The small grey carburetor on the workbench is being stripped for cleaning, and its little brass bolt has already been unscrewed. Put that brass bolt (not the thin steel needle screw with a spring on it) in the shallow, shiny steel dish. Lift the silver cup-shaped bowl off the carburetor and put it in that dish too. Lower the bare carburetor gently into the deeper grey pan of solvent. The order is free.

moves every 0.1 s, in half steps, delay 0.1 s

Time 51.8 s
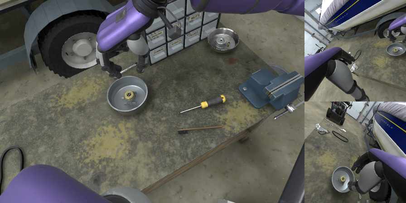C561 R466636359499600501400499495053t526542718i542621719m511622719r483571616l463569604e619590363 L478582248500600500596500471168t526518716i537318718m507317719r478316713l451319680e478556133

hold
hold
hold
hold
hold
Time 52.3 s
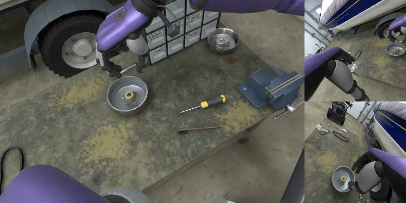C561 R466637358500600500400500495053t526542718i542621719m511622719r483571616l463569604e618590362 L478582248500600500596500471168t526518716i537318718m507317719r478316713l451319680e478556133

hold
hold
hold
hold
hold
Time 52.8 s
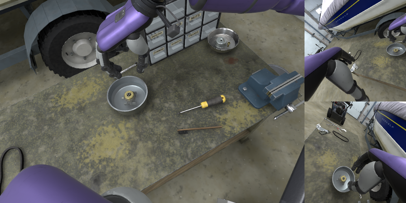C561 R466637358500600500400500495053t526542718i542621719m511622719r483571616l463569604e618590362 L478582248500600500596500471168t526518716i537318718m507317719r478316713l451319680e478556133

hold
hold
hold
hold
hold
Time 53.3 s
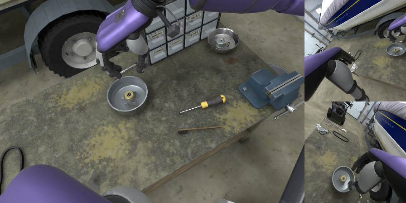C561 R466637358500600500400500495053t526542718i542621719m511622719r483571616l463569604e618590362 L478582248500600500596500471168t526518716i537318718m507317719r478316713l451319680e478556133

hold
hold
hold
hold
hold
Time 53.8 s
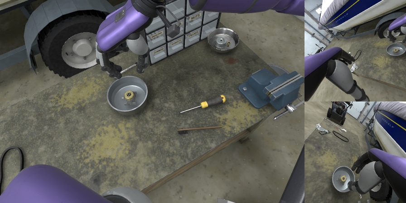C561 R466637358500600500400500495053t526542718i542621719m511622719r483571616l463569604e618590362 L478582248500600500596500471168t526518716i537318718m507317719r478316713l451319680e478556133

done
